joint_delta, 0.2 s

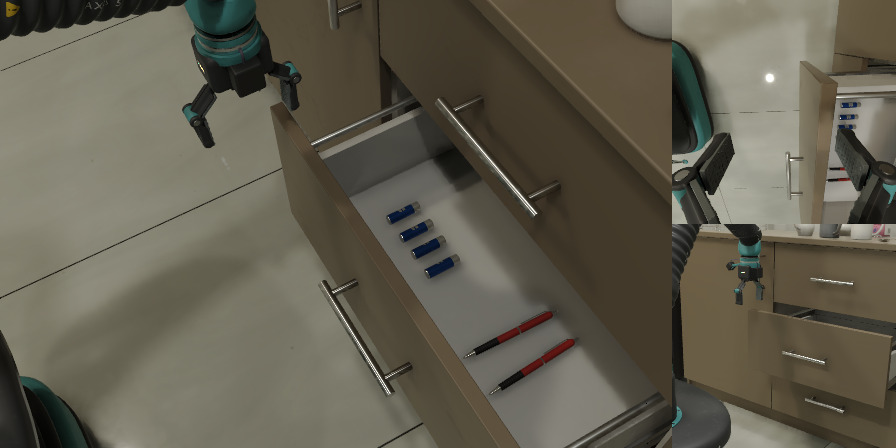R joints -108 34 81 0 65 108, -134 599 239, 0 0 -100, 0 100 0, 96. Torso joints 155. Camera 483 440 938, -52 21 -83, 47 88 -7

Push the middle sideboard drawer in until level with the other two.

R500501499500500500500
